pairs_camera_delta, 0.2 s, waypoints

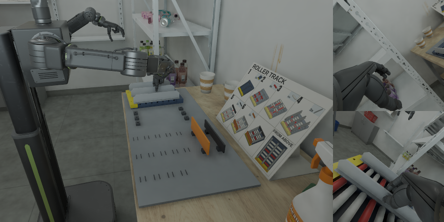R -57 -119 1263, -8 86 51, -24 -51 83, 0, tips 12 34 104, 20 44 105, 5 44 104, -9 36 47, -18 35 43. L -310 -464 1460, 29 81 51, -92 39 -9, 63, tips 12 -1 104, 20 -77 105, 5 -77 106, -8 -34 56, -18 -33 50. Base. Camera 541, 0 -89 -46

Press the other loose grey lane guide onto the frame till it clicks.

R: position x=+0 y=+6 z=+2 thumb thumb_x=+6 thumb_y=+33 thumb_z=-20 index index_x=-5 index_y=-19 index_z=-11 middle middle_x=+0 middle_y=-17 middle_z=-11 ring ring_x=+0 ring_y=+0 ring_z=+0 little little_x=+1 little_y=-1 little_z=+1 | L: position x=+0 y=+0 z=+0 grip=+1 thumb thumb_x=+0 thumb_y=+1 thumb_z=+0 index index_x=+0 index_y=-1 index_z=+0 middle middle_x=+0 middle_y=+0 middle_z=+0 ring ring_x=+0 ring_y=+0 ring_z=-1 little little_x=+0 little_y=+0 little_z=+0 | base forward=+0 left=+0 turn_left=+0.0
